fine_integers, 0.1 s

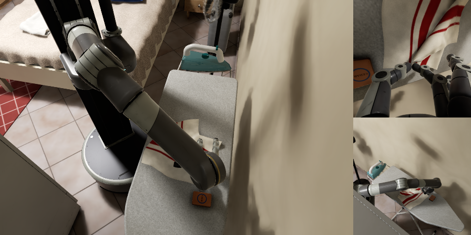R 676 170 931, -32 31 -89, -64 62 45, 0, tips 0 -14 175, 30 94 177, 0 9 177, -30 106 171. Camera 934 -117 1763, -50 32 -81, 54 84 0
67583,16970,93125,11216,-26635,-6321,0,0,-1351,17528,3034,9436,17665,0,936,17666,-3034,10650,17122

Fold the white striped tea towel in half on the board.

68368,15995,91518,11526,-26355,-6548,0,0,-656,17229,3034,9429,17671,0,184,17310,-3034,10644,17127
